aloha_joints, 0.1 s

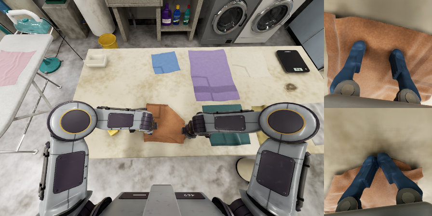R joints 117 18 39 122 42 -3 -87, 309 -148 834, 0 0 -100, -100 0 0, 0. L joints 116 2 43 108 40 -12 -79, 334 71 836, 0 0 -100, 100 0 0, 36. Torso joints 463. Base. Head 0 69. Camera 216 0 1480, 36 0 -93, 0 -100 0
[2.021, 0.031, 0.748, 1.886, 0.691, -0.214, -1.383, 0.50, 2.045, 0.316, 0.677, 2.122, 0.729, -0.050, -1.520, 0.00, 0.463, 0.000, 0.000, 0.000, 0.002, 1.200]

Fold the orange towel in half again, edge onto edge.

[2.011, 0.028, 0.743, 1.882, 0.690, -0.209, -1.383, 0.51, 2.054, 0.341, 0.658, 2.149, 0.726, -0.034, -1.531, 0.00, 0.462, 0.000, 0.000, 0.000, 0.003, 1.200]
